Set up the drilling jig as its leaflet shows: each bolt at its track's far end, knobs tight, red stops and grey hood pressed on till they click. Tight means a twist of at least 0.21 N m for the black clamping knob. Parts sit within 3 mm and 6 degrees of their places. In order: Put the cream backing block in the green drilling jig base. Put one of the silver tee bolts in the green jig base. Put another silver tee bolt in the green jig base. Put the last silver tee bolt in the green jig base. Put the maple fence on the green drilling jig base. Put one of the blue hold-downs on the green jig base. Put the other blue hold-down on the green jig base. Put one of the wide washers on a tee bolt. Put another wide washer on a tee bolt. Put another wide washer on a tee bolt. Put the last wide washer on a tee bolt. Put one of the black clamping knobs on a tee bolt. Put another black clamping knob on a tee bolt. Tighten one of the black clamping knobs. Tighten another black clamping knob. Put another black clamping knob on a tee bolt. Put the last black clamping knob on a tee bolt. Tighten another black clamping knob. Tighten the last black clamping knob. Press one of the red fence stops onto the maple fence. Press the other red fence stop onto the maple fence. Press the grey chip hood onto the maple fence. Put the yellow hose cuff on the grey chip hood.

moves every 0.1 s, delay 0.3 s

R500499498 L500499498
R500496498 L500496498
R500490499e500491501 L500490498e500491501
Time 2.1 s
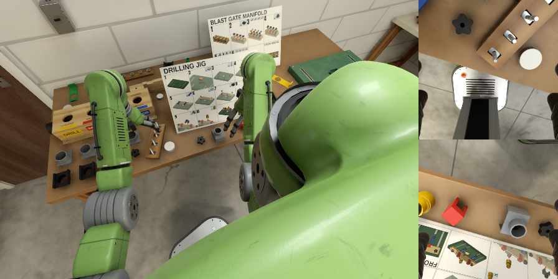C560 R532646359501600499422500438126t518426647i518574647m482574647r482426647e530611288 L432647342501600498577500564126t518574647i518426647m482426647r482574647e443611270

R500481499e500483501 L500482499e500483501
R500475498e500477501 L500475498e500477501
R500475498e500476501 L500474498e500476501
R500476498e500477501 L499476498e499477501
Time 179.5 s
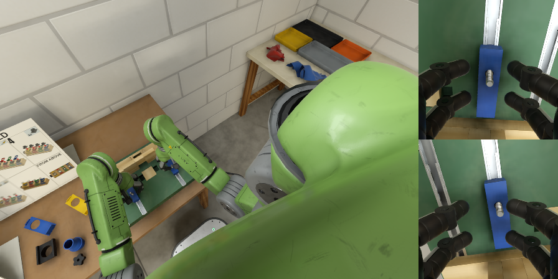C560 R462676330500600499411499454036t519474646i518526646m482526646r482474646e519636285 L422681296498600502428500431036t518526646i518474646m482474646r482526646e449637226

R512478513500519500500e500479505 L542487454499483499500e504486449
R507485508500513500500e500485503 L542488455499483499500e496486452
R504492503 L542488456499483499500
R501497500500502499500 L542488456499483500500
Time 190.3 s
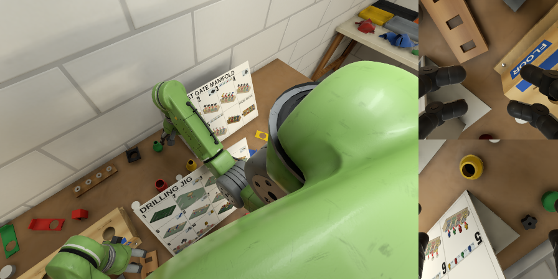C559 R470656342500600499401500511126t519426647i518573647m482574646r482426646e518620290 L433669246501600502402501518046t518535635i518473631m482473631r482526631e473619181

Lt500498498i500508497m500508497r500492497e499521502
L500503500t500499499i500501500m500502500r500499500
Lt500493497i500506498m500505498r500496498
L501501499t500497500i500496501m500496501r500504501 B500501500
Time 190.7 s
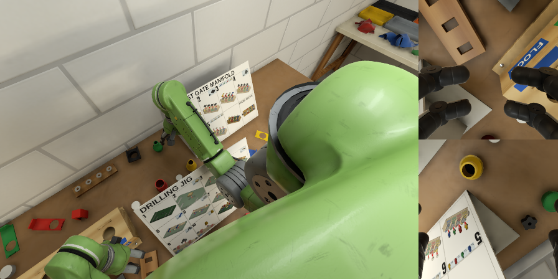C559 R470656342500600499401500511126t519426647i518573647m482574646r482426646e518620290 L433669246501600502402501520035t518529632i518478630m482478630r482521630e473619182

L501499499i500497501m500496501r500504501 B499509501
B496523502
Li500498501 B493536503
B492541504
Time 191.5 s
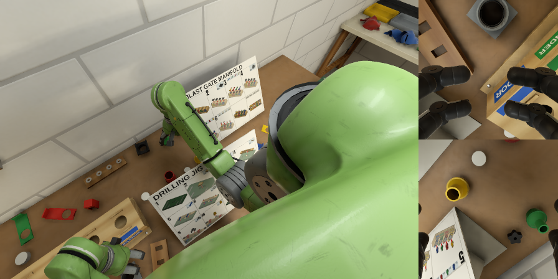C560 R469656341500600499401500511126t519426647i518573647m482574646r482426646e519620291 L432670246501600502402501520031t518524630i518476630m482476630r482524630e475619183

hold
hold
hold
hold
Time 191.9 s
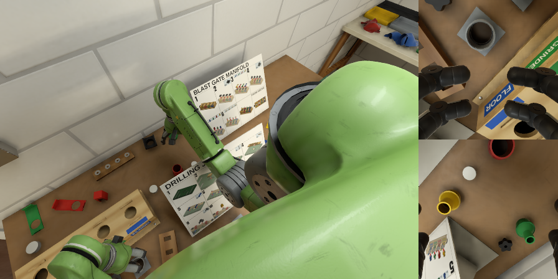C559 R471656343500600499401500511126t519426647i518573647m482574646r482426646e520620292 L434670248501600502402500521031t518524630i518476630m482476630r482524630e474619183

hold
hold
hold
hold
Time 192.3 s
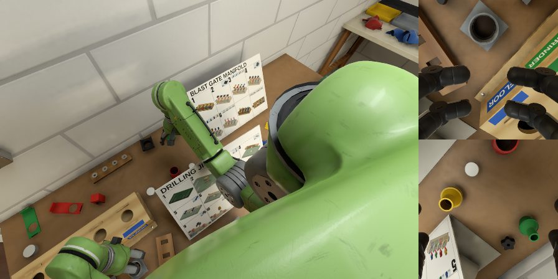C560 R470656342500600499401500511126t519426647i518573647m482574646r482426646e518620290 L432670246501600502402500521031t518524630i518476630m482476630r482524630e473619181

Rt500501500i500499500m500499500r500502500 L493501513500489500500e493512515
Rt500507500i500494500m500493500r500507500 L481504524500477500500
Rt500512500i500489500m500488500r500512500 L469506534500467500500
Rt500511500i500489500m500488500r500512500 L462506539500461500500
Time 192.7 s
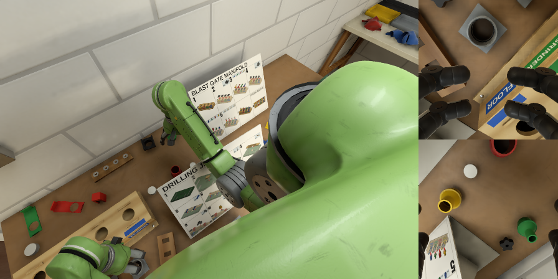C559 R470655342500600499401500511126t519426647i518573647m482573646r482426647e518620290 L431670248501600502401500515031t518524630i518476630m482476630r482524630e472620184

Rt500509500i500490500m500489500r500511500 L460505542500458500500
Rt500506500i500490500m500489500r500511500 L460504544500457500500
Rt500505500i500490500m500488500r500512500 L462505545500457501500
Rt500505500i500490500m500489500r500511500 L462506545500457501500
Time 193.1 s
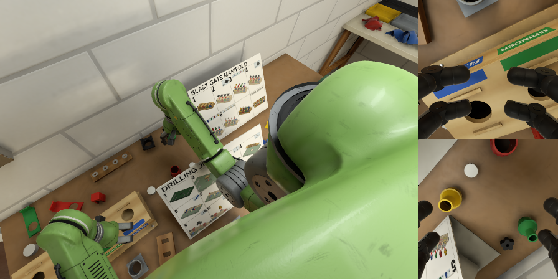C559 R470655342500600499401500511107t519439647i518561647m482561647r482439647e518620290 L419672261500600502405501469031t518524630i518476630m482476630r482524630e465627198

Rt500507500i500490499m500488495r500512495 L463506543501457501500
Rt500508500i500490495m500488490r500512490 L462505541501457501500
Rt500509500i500489490m500488485r500512485 L461506541501457501500
Rt500509496i500487485m500489489r500511489 L461507542501457501500
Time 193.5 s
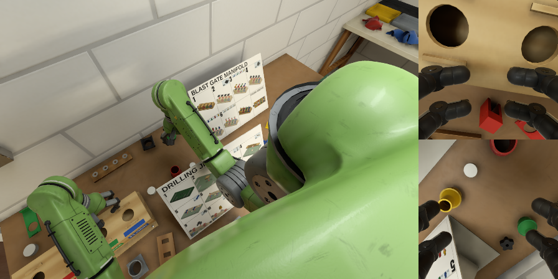C560 R470655342500600499401500511087t519446647i518549647m482547647r482453647e518620290 L403675279499600500442500419031t518524630i518476630m482476630r482524630e449633220

Rt500509492i500489488m500490493r500511493 L461507542501458501500
Rt500508489i500490493m500497498r500503498 L462506542501458501500
Rt500511487i500497498m500496499r500504499 L463506542501457501500
Rt500510491i500495500m500497500r500503500 L465509541501459501500
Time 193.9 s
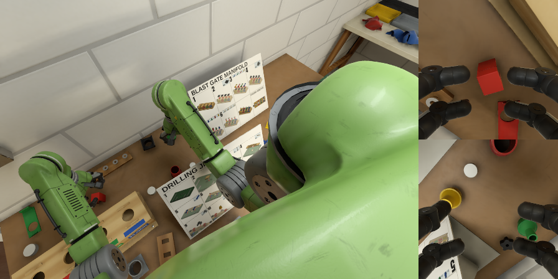C560 R470655342500600499401500511059t519458645i518533634m482530632r482469632e519620290 L387678297499600499501499400031t518524630i518476630m482476630r482524630e435633238

Rt500508496 L474520530502470502500
Rt500506499m500498500 L485530517502483502500
Rt500496503i500496499m500496499r500504499 L495529506502493501500
Rt500502500i500499500m500499500r500501500 L498520501
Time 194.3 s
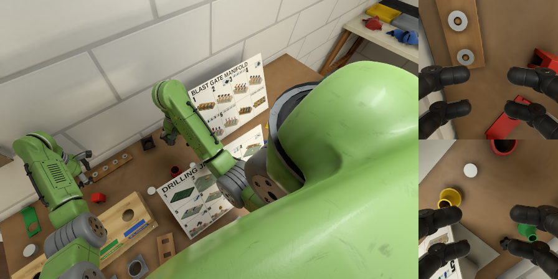C560 R470655341500600499401500511039t519471631i518526631m482525630r482475630e519620289 L371681315500600497557498418031t518524630i518476630m482476630r482524630e420624255

L499513500
Ri500501500 L499508501500500500500i500497500
Ri500501500r500499500
hold
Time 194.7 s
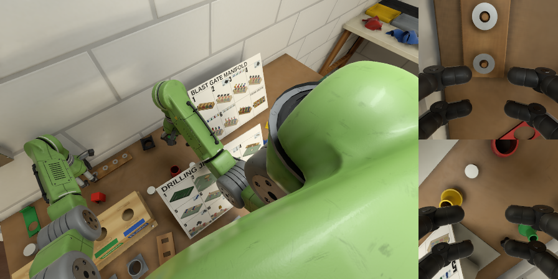C559 R470655342500600499401500511033t519474631i518523630m482523630r482477630e518620290 L368692318499600499566500425030t518524630i518477630m482477630r482524630e416622260

hold
Li500496501m500499501
hold
R500499500 Lm500498500
R499498500 Li500495500m500499500
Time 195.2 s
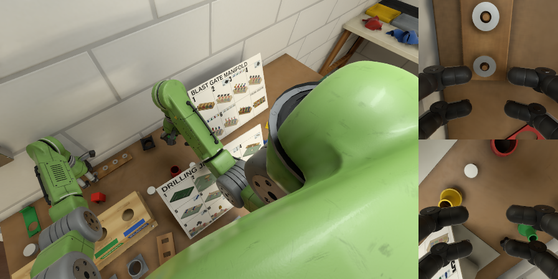C559 R470655342500600499401500511032t519476631i518524630m482523630r482476630e518620290 L368693318498600500566501425030t518524630i518478631m482476631r482524630e417623259

hold
R500499500
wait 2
L497506502498501498500i500495500
L495512503
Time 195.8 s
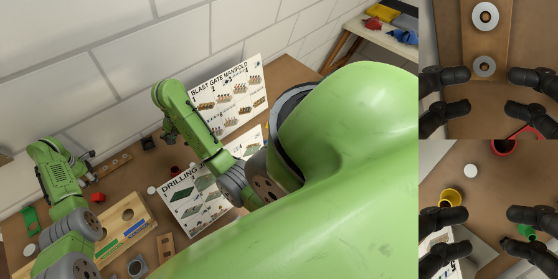C559 R470654342500600499401500511032t519476631i518524630m482523630r482476630e518619290 L368693318498600500566501425031t518524630i518477631m482476631r482524630e417623259

L495512504i500494500
L495509504
L495507504i500494501m500499500
hold
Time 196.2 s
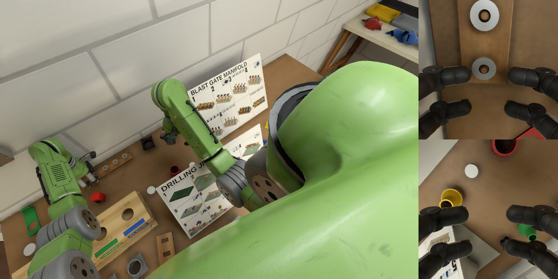C559 R469654342500600499401500511032t519476631i518524630m482523630r482476630e517619291 L367696319498600501565502424030t518524630i518477630m482476631r482524630e415622261

hold
Li500493500
Lt500497500i500500501m500502499r500498500
Lt500495501i500504500m500505500r500495501
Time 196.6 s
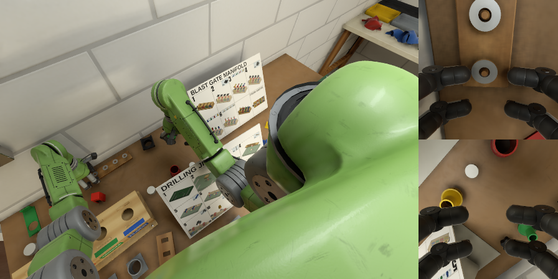C559 R470654342500600499401500511032t519476631i518524630m482523630r482476630e517619291 L367697319497600501565503424031t518524630i518477631m482477631r482524630e415622260

Li500505500m500505500r500495500
Lt500497500i500506499m500504500r500495500
Lt500497500i500505500m500505500r500495500
Li500502501m500504501r500495500
Lt500502500i500499500m500504501r500495500
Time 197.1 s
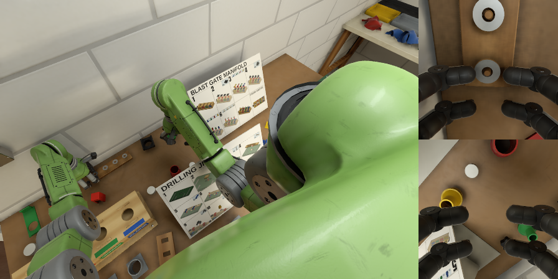C559 R470654342500600499401500511032t519476631i518524630m482523630r482476630e517619291 L367697319497600501565503424021t518519631i518482631m482482630r482520631e415622261

Lm500505500r500495500
Lm500505500r500495500
L500501500m500505500r500495500
Lm500505500r500495500
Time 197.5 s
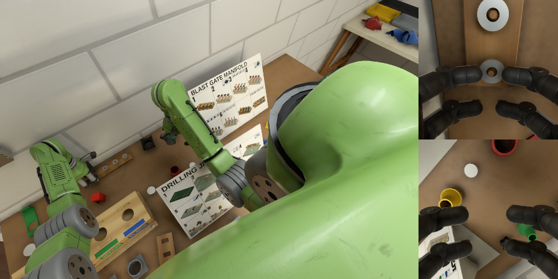C559 R470654342500600499401500511032t519476631i518524630m482523630r482476630e518619291 L367697319498600500565501424016t518520631i518487631m482489631r482514631e414620261

Lr500495500
L500500500t500496499i500501499m500501499r500499499
L500495500498500499500t500494498i500504498m500504497r500497497
L500488500t500493498i500506497m500505496r500496496
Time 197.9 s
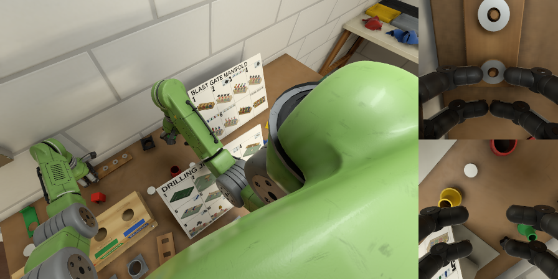C559 R470654342500600499401500511032t519476631i518524630m482523630r482476630e518619290 L367697319498600500565501424017t518521631i518488630m482494631r482508631e414620261

L500477500t500494498
L502469499r500496498
L508464493499503500500
L517465485499507499500
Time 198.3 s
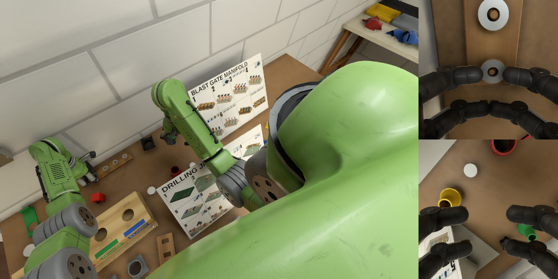C560 R470654342500600499401500511032t519476631i518524630m482523630r482476630e519619290 L367696318499600498565499424016t518520631i518488631m482495630r482507630e415620261

L530477472499512499500
L541490461499516499500
L546498454499518499500
L545499453499518499500
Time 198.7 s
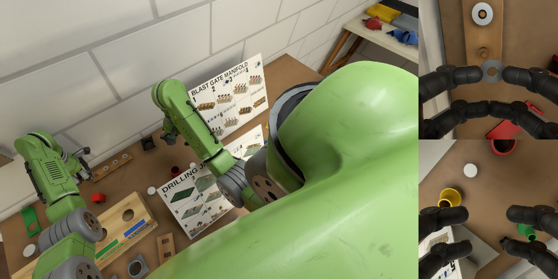C560 R470654341500600499401500511032t519476631i518524630m482523630r482476630e519619289 L371680314499600499560500420016t518519632i518487631m482495630r482507630e421626254

L545499455499518499500
L544499458499517499500
L538500464498515499500
L530501470498512499500
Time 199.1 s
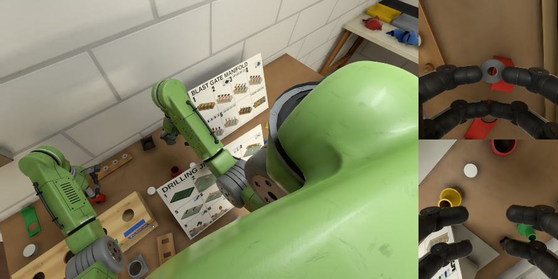C560 R470654341500600499401500511032t519476631i518524630m482523630r482476630e519619290 L387679299498600499542500409016t518519632i518487631m482495630r482507630e433634241

L521501479499509500500
L514501486499506500500
L507500493
L503500497
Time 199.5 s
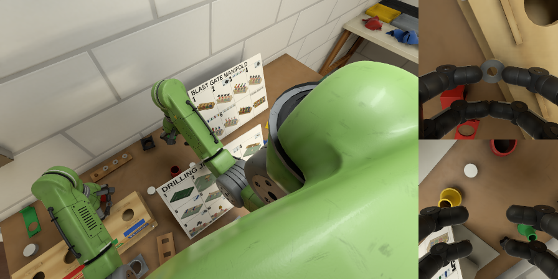C560 R470654342500600499401500511032t519476631i518524630m482523630r482476630e518619290 L403678283498600499521499402016t518519632i518487631m482495630r482507630e447638224

L501500499500500499500
hold
L501499499
B500501500
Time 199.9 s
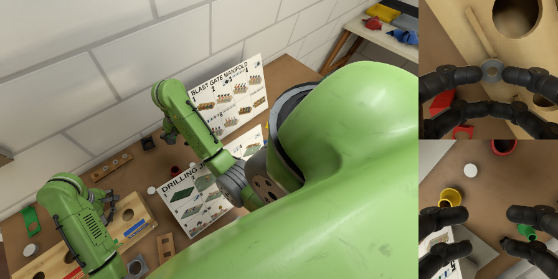C560 R470654342500600499401500511032t519476631i518524630m482523630r482476630e518619290 L405679280498600498517499402016t518519632i518487631m482495630r482507630e448638222

B500508500
B499520500
B498534500
B498545500
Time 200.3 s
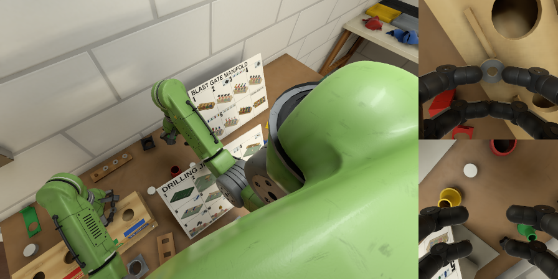C560 R470654342500600499401500511032t519476631i518524630m482523630r482476630e518619290 L405679280498600498517499402016t518519632i518487631m482495630r482507630e448638222

B498552500
B498554500
B498552500
B498546500
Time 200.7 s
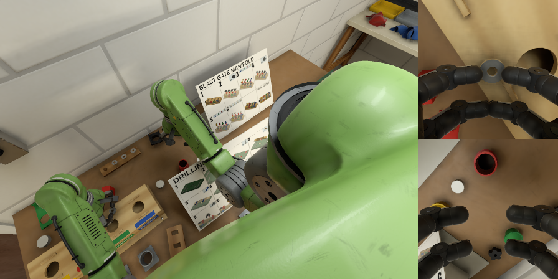C560 R469654341500600499401500511032t519476631i518524630m482523630r482476630e517619289 L405679279498600498517499402016t518519632i518487631m482495630r482507630e447638221

B499535500
B499521500
hold
hold
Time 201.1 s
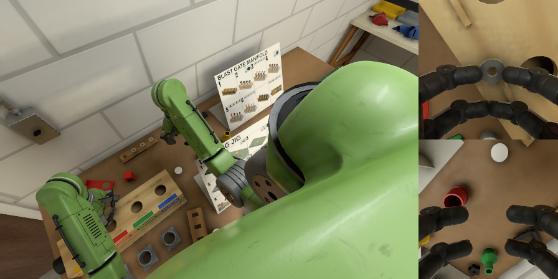C559 R471654342500600499401500511032t519476631i518524630m482523630r482476630e522619293 L406679281499600499517499402016t518519632i518487631m482495630r482507630e451638225

hold
hold
hold
hold
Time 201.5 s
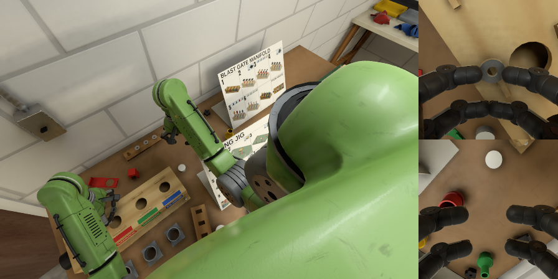C560 R470655342500600499401500511032t519476631i518524630m482523630r482476630e518619290 L406678281498600498517498402016t518519632i518487631m482495630r482507630e447638222

hold
hold
hold
hold
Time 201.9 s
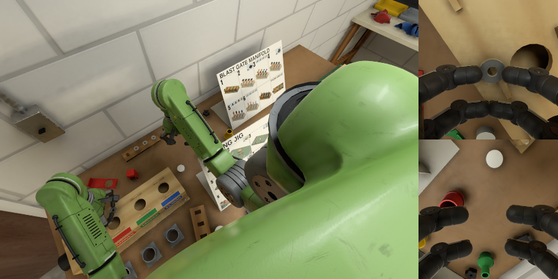C560 R470654342500600499401500511032t519476631i518524630m482523630r482476630e519619290 L406679280499600498517499402016t518519632i518487631m482495630r482507630e448638223

R493505510500505499500
R482510521500511498500e481499521
R470516531499517498500e473495530
R463521536499521498500e467497536 Le500500501
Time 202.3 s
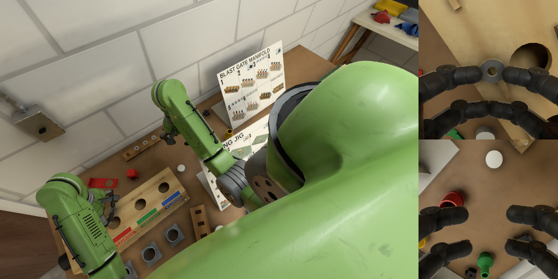C560 R469655343500600499401501513032t519476631i518524630m482523630r482476630e516620292 L405678280498600498517499402016t518519632i518487631m482495630r482507630e447638222

R458523537500523499500
R457524535501523500500
R456526530502523502500
R457527523503523503500
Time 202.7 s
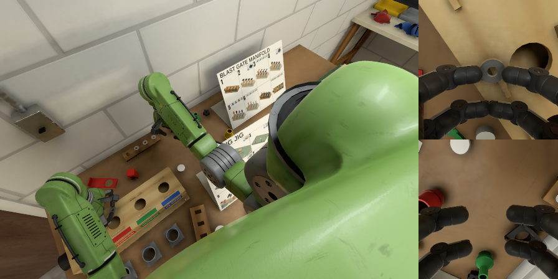C560 R454663357504600496409506540032t519476631i518524630m482523630r482476630e503618306 L406678280499600498517499402016t518519632i518487631m482495630r482507630e448637222

R462525515504521504500
R468521510504518504500
R477515506503512504500
R486508504502508503500
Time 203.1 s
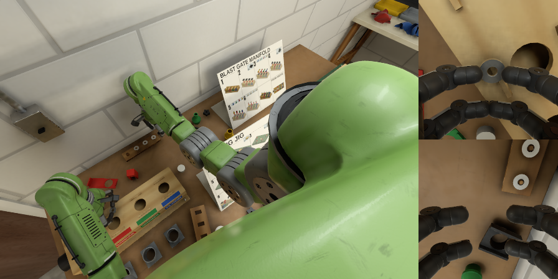C560 R436675368503600497426504567032t519476631i518524630m482523630r482476630e490617316 L406678280498600498517499402016t518519632i518487631m482495630r482507630e448637222

R493504503
R495502504m500504501
R496502504500500500500i500502500m500504501
Rm500505501
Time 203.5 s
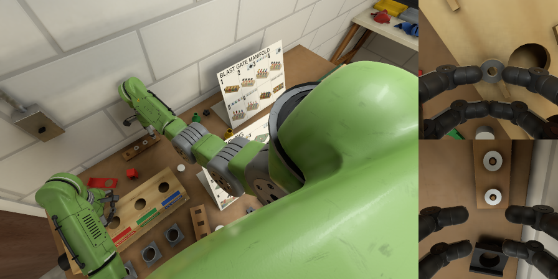C559 R428679370499600500436499577030t519476631i518522630m482521630r482476630e485616319 L405678281498600499517499402016t518519632i518487631m482495630r482507630e447637223

R497501504i500504500m500505500
Ri500504501m500506500
R497502504
R498509506497499497500i500504501m500506500
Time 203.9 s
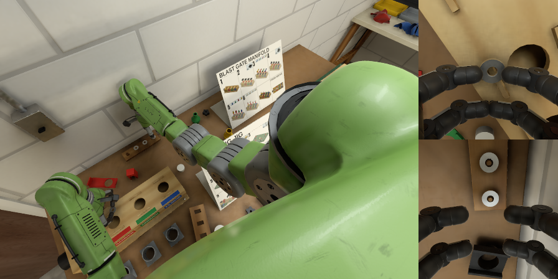C559 R427680371497600501437497577030t519476631i518522630m482522631r482476630e486617319 L405678281498600498517499402016t518519632i518487631m482495630r482507630e447637223

R500519508497498496500i500504500m500506500
R500525511496498496500i500504500
R500527512496498496500m500507500
R499526512
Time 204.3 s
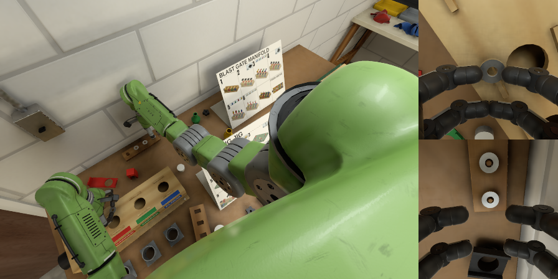C559 R427682371497600502436497577031t519476631i518523631m482522630r482476630e486617319 L405678281498600499517499402016t518519632i518487631m482495630r482507630e447637224

R498525512m500508501
R497520511495500497500
R496513510m500509501
Re483469520
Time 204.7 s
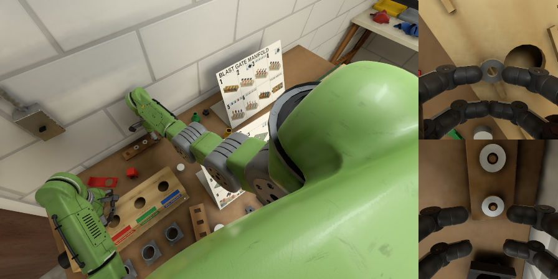C559 R428693373498600502435497576032t519476631i518524631m482522630r482476630e484617322 L405678282498600499517499402016t518519632i518487631m482495630r482507630e446637225

R496503509495499496500i500504500m500509500
Rm500510500
hold
Rt500503500i500499500m500502501r500503500
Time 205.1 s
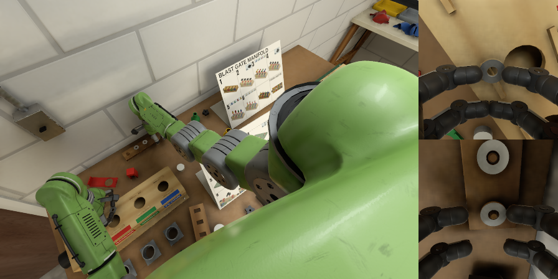C559 R428697374497600503436496576032t519476631i518523631m482522631r482476630e483616323 L404678282498600499517499402016t518519632i518487631m482495630r482507630e446637225

Rt500506500i500496500m500497500r500505500
Ri500495500m500496500
R498503507t500504500i500496500m500496500r500505500
Rt500503500i500500501m500496501r500505500 Lt500495496i500506497
Rt500503500i500503501m500496501r500505500
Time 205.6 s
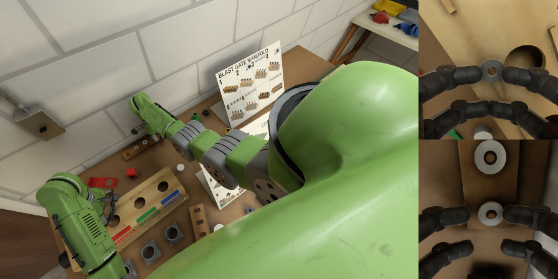C559 R428697374497600503436495576024t519479631i518519630m482518630r482478630e483616323 L404678282498600499517499402016t518519632i518487631m482495630r482507630e446637225

Rt500499500m500496501r500505500
Rm500496500r500505500
Rm500496500r500505500
Rm500497500r500505500
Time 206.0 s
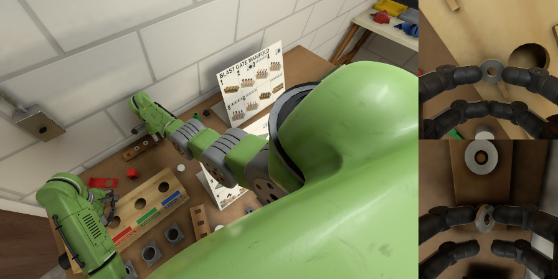C559 R428698374498600501435498576013t519482631i518511630m482509630r482485630e483614323 L405678281498600499517499402016t518518631i518487631m482495630r482507630e447637224

Rr500505500
Rr500505500
Rt500503500i500503501r500503500
Rt500505499i500498500m500496498r500503498
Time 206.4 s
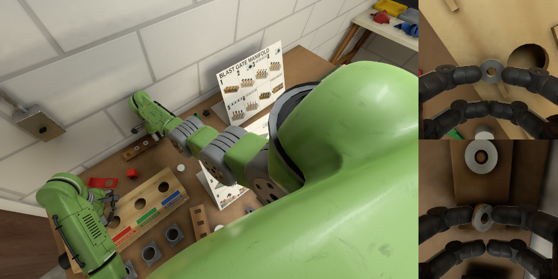C559 R428697374498600500434499575013t519481631i518510630m482505631r482491631e483614324 L405678281498600499517499402016t518518630i518486632m482495630r482507630e447637224

Rt500506497i500496498m500494496r500504496
Rt500506497
hold
hold
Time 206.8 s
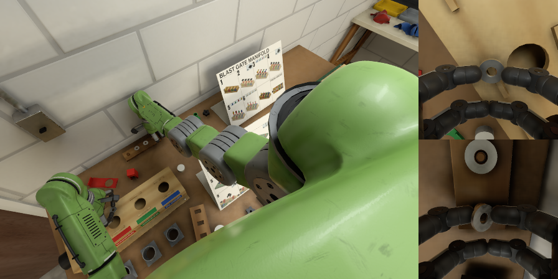C559 R428697374499600500434499575011t519482631i518509630m482505631r482492631e483613324 L405678281498600499517499402016t518518630i518486632m482495630r482507630e447637224

Lt500496499i500507496
hold
hold
hold
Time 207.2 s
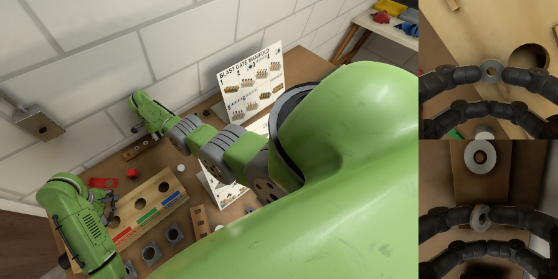C559 R428697374499600500434500575010t519482631i518508630m482504630r482492630e482612324 L405679281498600498517499402016t518518630i518486632m482495630r482507630e447637223

Rt500506498i500498500m500494498r500506498
hold
hold
Ri500499499m500494497
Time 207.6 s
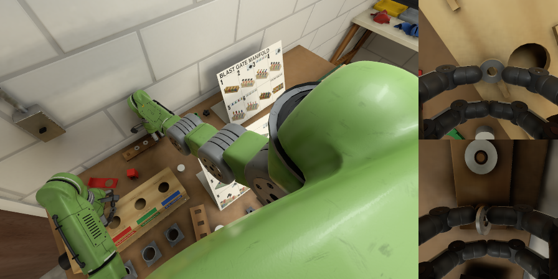C559 R429697374499600499434500575008t519483631i518507629m482504630r482492630e482612324 L405679281498600498517499402016t518519632i518487631m482495630r482507630e447637223

hold
hold
Rt500503499m500497499r500503499
Rt500499500i500499500m500499500r500501500
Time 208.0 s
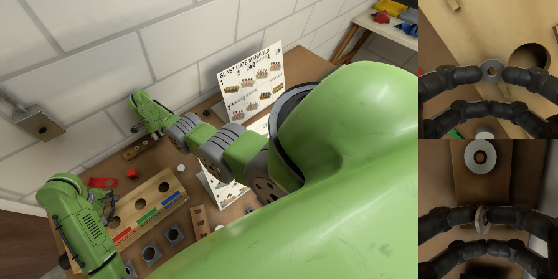C559 R429697374500600499434501575007t519483631i518506629m482504631r482492631e482611324 L405679281498600498517499402016t518519632i518487631m482495630r482507630e447637223

Ri500501500m500501500r500499500
Rt500498500i500502500m500502499r500498499
Rt500498500i500504500m500503499r500498499
Rt500497500i500505501m500504500r500498500
Rt500492501i500516501m500516500r500490500
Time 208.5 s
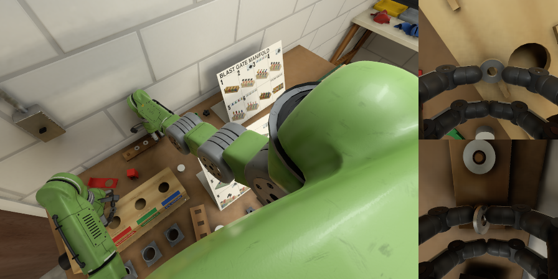C559 R428697374500600499434501575008t519482631i518505629m482504631r482491632e482611324 L405679281499600498517499402016t518519632i518487631m482495630r482507630e448637223

Rt500491499i500523501m500524500r500487500
Rt500496499i500525501m500526499
Rt500501500i500523503m500524500
R495487508t500503501i500518501m500520499
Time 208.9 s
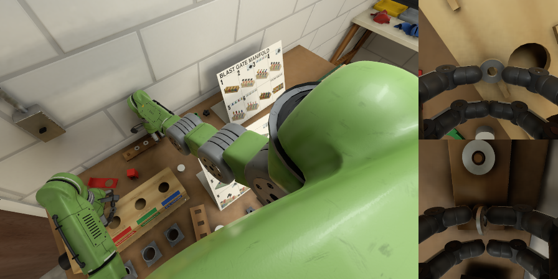C559 R429698373500600499435501576014t519477632i518508628m482507630r482487631e482612324 L405679281498600498517499402016t518519632i518487631m482495630r482507630e447637223

R494473509t500494505i500506501m500508500r500503499
R491461509t500501500i500502501m500505501r500499500
R488456507i500501501m500504502r500499500
R488460505
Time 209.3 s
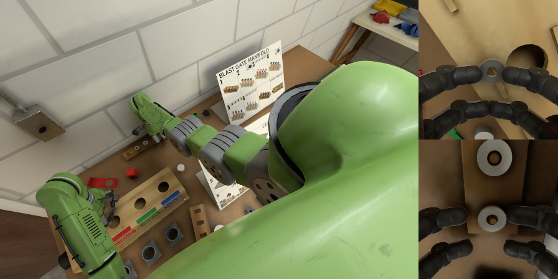C559 R430699372501600498435502576035t519475631i518526630m482523629r482476631e482614324 L405678281498600499517499402016t518519632i518487631m482495630r482507630e447637224

R489468505i500505501m500509502
R491478506m500510502
R492486507i500506501m500510501
Ri500507501m500511501
